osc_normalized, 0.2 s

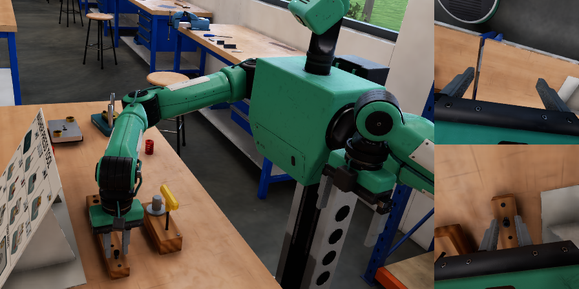R 647 73 934, 0 0 -100, 100 -10 0, 29. L 332 418 1172, 0 0 -100, 0 100 0, 110. Base. Camera 893 802 1592, -50 -75 -43, -85 51 11

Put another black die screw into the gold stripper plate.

[-0.001, 0.002, 0.002, -0.001, 0.005, 0.003, 0.95, 0.000, 0.000, 0.000, 0.000, 0.000, 0.000, -1.00, 0.000, 0.000, 0.000]
